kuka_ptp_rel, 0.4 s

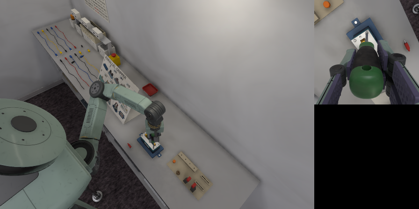R joints -41 108 60 119 59 105 43, 548 -141 226, 0 0 -100, -77 64 0, 30. Torso joints 612. Base. Camera 232 -424 1094, 45 39 -81, 68 -73 3

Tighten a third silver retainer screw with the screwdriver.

PTP_REL {A1 0.00, A2 0.04, A3 0.22, A4 -0.13, A5 -0.13, A6 -0.05, A7 44.58}
GRIP(0.3)
